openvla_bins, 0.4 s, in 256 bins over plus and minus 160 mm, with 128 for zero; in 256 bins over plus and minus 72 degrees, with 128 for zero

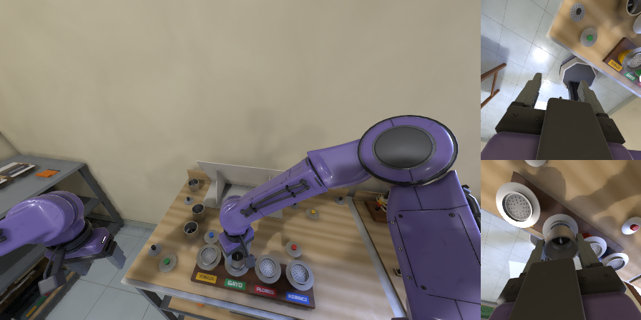R -10 305 543, 1 81 58, 84 -33 44, 59. L -355 271 429, 0 81 58, 98 -10 14, 74. Base. Camera 716, 0 -81 -58

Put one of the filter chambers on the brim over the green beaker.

128 129 129 128 128 128 125 128 128 128 128 128 128 200 128 128 128
